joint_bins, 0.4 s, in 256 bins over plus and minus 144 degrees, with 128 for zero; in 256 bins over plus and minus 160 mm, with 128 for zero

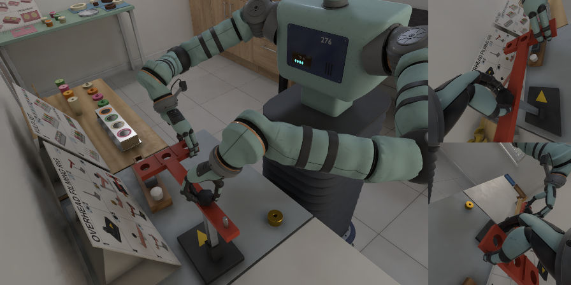R joints 57 44 -38 96 115 -92 -4, 485 -101 230, 0 0 -100, 13 99 0, 51, tips 13 7 105, 20 71 106, 5 71 105. L joints 73 46 -53 86 98 -75 26, 572 91 260, 0 0 -100, -67 74 0, 29, tips 12 -19 104, 20 -61 105, 5 -60 105. Torso joints 305. Base. Camera 796 450 761, -45 -62 -64, -76 65 -9

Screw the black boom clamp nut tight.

128 128 128 128 128 128 128 115 128 128 128 128 128 128 128 128 128 132 118 133 104 157 106 83 44 128 129 130 128 127 128 128 126 129 128 128 128 128
